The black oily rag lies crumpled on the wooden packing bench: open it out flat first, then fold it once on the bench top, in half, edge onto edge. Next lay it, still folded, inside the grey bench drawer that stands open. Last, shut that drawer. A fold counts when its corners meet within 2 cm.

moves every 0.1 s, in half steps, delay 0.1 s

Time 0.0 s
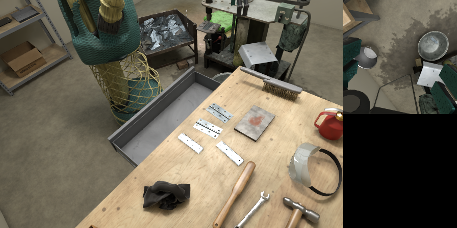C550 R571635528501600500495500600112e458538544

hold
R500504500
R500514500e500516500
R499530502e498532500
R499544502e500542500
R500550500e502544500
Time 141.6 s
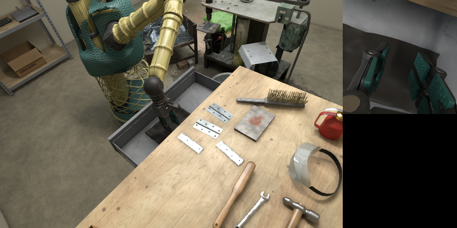C550 R475706406522596481433501426042e493606526

R468514440473500473500
R469514446476500477500
R475514454479502480500
R479512464484502483500
R484508475487500489500
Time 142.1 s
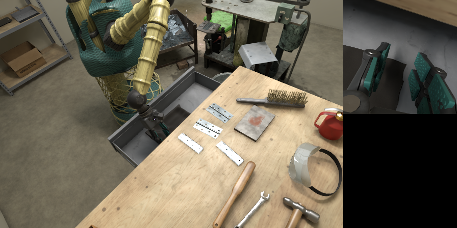C550 R467710390541583463433501426042e479598509

R488504482492500492500
R494502491495500495500
hold
hold
hold
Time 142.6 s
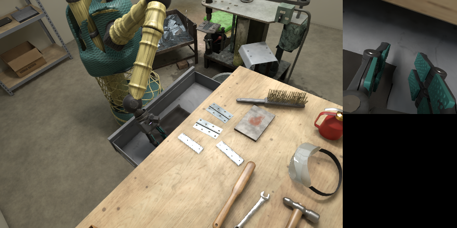C550 R465711387546579459433500426042e475598503

hold
R500500502501500498494
R503504503505498495500
R504508501507498494500
R504510499
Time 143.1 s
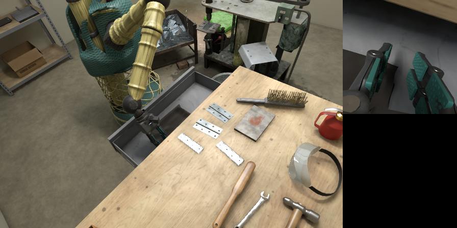C550 R465712387548579461434503425036e473598502

R504510501
R503508503
R502508501
R504510501
R504510501
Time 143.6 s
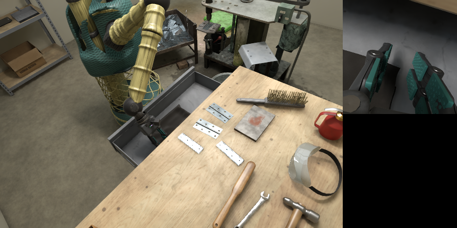C550 R467715387548579462434505425036e473599500

R500510502
R499510502
R498510500
R500508500
R500508500
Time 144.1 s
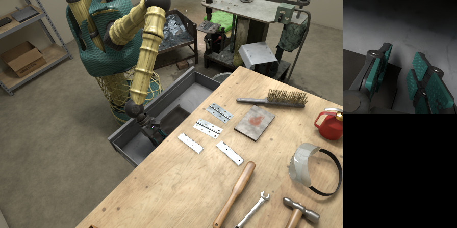C550 R467718387548579462434505425036e474601498

R499510502
R499510502
R500498500
R500498500
hold
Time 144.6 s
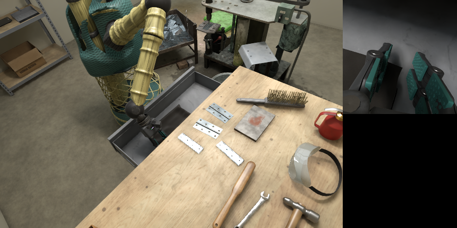C550 R467719387548579462434505425036e474601498

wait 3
R499502502
R499506502500500500491
R501506504
R501506506500500500482
R506508507
